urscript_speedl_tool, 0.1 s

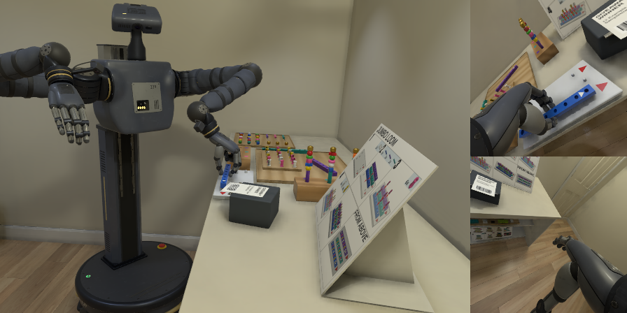R -395 204 881, 0 100 0, 59 0 -81, 96, tips 15 -30 113, 21 123 113, 4 124 114, -13 124 110, -29 118 91. L -14 364 1145, -1 100 3, -100 -2 5, 16, tips 15 -30 125, 24 -61 126, 6 -61 126, -10 -41 64, -21 -40 59. Base. Camera 410, 1 26 97, 100 -4 0

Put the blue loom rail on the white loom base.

speedl(in_tool([0.000, 0.000, 0.000, 0.00, 0.00, 0.00]), a=5) # right
rq_move(0) # right
set_thumb([0.000, 0.000, 0.000]) # right
set_index([0.000, 0.000, 0.000]) # right
set_middle([0.000, 0.000, 0.000]) # right
set_ring([0.000, 0.000, 0.000]) # right
set_little([0.000, 0.000, 0.000]) # right
speedl(in_tool([0.000, 0.000, 0.000, 0.00, 0.00, 0.00]), a=5) # left
rq_move(221) # left
set_thumb([0.000, 0.000, 0.000]) # left
set_index([0.000, 0.000, 0.000]) # left
set_middle([0.000, 0.000, 0.000]) # left
set_ring([0.000, 0.000, 0.000]) # left
set_little([0.000, 0.000, 0.000]) # left
set_base([0.000, 0.000, 0.00])
